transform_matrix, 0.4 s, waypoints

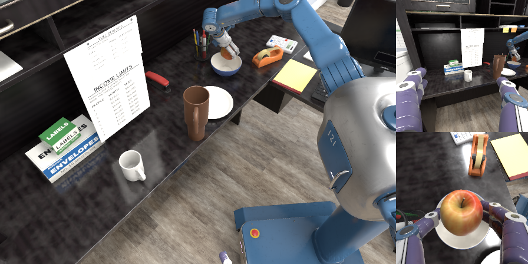R 325 -743 127, -41 -29 -86, -58 81 1, 65, tips 0 -43 146, 12 38 147, -12 40 147. L 544 252 318, 51 -86 -6, -86 -50 -10, 126, tips 0 75 145, 12 -74 147, -12 -74 147. Camera 556 385 1000, -5 -60 -80, -100 7 1
right matrix: -0.697 -0.585 -0.414 0.325 -0.508 0.811 -0.290 -0.743 0.506 0.008 -0.863 0.127; gripper: 0.065; thumb: 0.000 -0.043 0.146; index: 0.012 0.038 0.147; middle: -0.012 0.040 0.147
left matrix: -0.056 -0.859 0.508 0.544 -0.105 -0.501 -0.859 0.252 0.993 -0.101 -0.062 0.318; gripper: 0.126; thumb: 0.000 0.075 0.145; index: 0.012 -0.074 0.147; middle: -0.012 -0.074 0.147

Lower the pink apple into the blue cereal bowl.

right matrix: -0.695 -0.589 -0.412 0.324 -0.511 0.808 -0.295 -0.741 0.506 0.006 -0.862 0.083; gripper: 0.050; thumb: 0.000 -0.027 0.144; index: 0.012 0.028 0.145; middle: -0.012 0.027 0.145
left matrix: -0.058 -0.857 0.512 0.544 -0.105 -0.505 -0.857 0.253 0.993 -0.103 -0.061 0.318
